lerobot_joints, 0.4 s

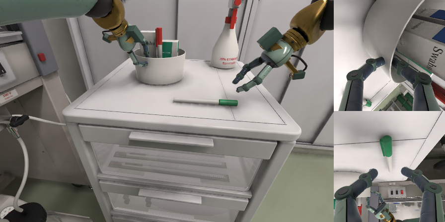R joints -38 43 52 120 -86 74 35, 267 -354 709, 45 45 -77, -71 71 0, 27, tips 0 -19 96, 0 19 97. L joints 79 -19 -72 46 -111 51 -9, 475 -266 728, 18 -64 -75, 34 -67 66, 4, tips 0 6 96, 0 -8 97. Torso joints 189. Camera 112 -56 838, 67 -51 -54, -60 -80 0
{"right_j1.pos": -37.5, "right_j2.pos": 43.5, "right_j3.pos": 51.9, "right_j4.pos": 120.3, "right_j5.pos": -85.8, "right_j6.pos": 74.4, "right_j7.pos": 34.6, "right_grip.pos": 32, "right_thumb_x.pos": 0.0, "right_thumb_y.pos": -19.0, "right_thumb_z.pos": 96.0, "right_index_x.pos": 0.0, "right_index_y.pos": 18.8, "right_index_z.pos": 96.7, "left_j1.pos": 78.8, "left_j2.pos": -19.2, "left_j3.pos": -72.3, "left_j4.pos": 45.8, "left_j5.pos": -111.1, "left_j6.pos": 51.4, "left_j7.pos": -8.7, "left_grip.pos": 4, "left_thumb_x.pos": 0.0, "left_thumb_y.pos": 6.2, "left_thumb_z.pos": 96.3, "left_index_x.pos": 0.0, "left_index_y.pos": -8.3, "left_index_z.pos": 96.6, "t1.pos": 188.8}

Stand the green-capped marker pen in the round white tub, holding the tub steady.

{"right_j1.pos": -35.8, "right_j2.pos": 44.4, "right_j3.pos": 47.8, "right_j4.pos": 120.6, "right_j5.pos": -88.0, "right_j6.pos": 71.8, "right_j7.pos": 36.1, "right_grip.pos": 32, "right_thumb_x.pos": 0.0, "right_thumb_y.pos": -19.1, "right_thumb_z.pos": 96.0, "right_index_x.pos": 0.0, "right_index_y.pos": 18.9, "right_index_z.pos": 96.7, "left_j1.pos": 78.8, "left_j2.pos": -19.2, "left_j3.pos": -72.3, "left_j4.pos": 45.8, "left_j5.pos": -111.1, "left_j6.pos": 51.3, "left_j7.pos": -8.7, "left_grip.pos": 0, "left_thumb_x.pos": 0.0, "left_thumb_y.pos": 3.4, "left_thumb_z.pos": 95.4, "left_index_x.pos": 0.0, "left_index_y.pos": -4.9, "left_index_z.pos": 95.5, "t1.pos": 188.8}
